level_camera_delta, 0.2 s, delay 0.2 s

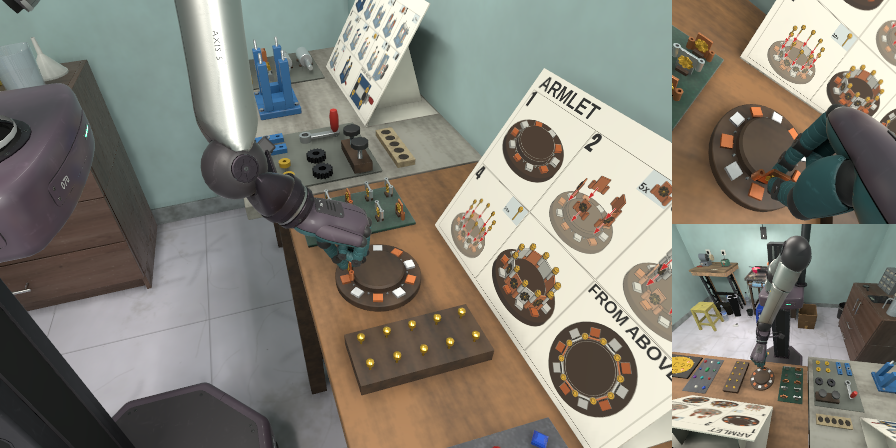R -13 476 478, 7 100 1, 99 -7 15, 0, tips 15 40 124, 17 54 126, 6 45 63, -10 43 56, -22 42 51. Base. Camera 525, -4 64 77, 100 7 0

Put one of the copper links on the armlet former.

R501507501t501511496i502489496m500500500r500501500l500500500
